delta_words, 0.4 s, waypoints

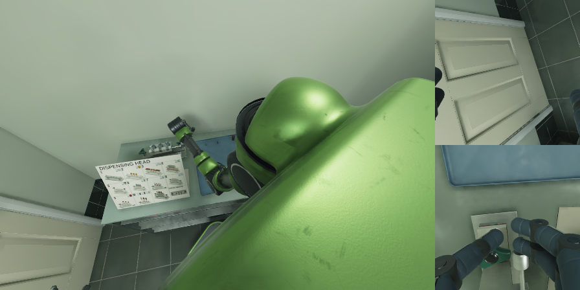R -214 775 559, 3 100 -5, 25 -6 -97, 8, tips 0 -13 146, 12 12 146, -12 12 147. L -570 809 -163, -65 71 28, 65 71 -27, 126, tips 0 75 145, 12 -74 147, -12 -74 147. Base. Head -52 55. Camera 919, 0 82 57, 100 0 0

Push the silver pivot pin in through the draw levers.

R left 6 near 2 tipaway 0 open 1t500500500i500500500m500500500 L right 0 B500500500 E505501
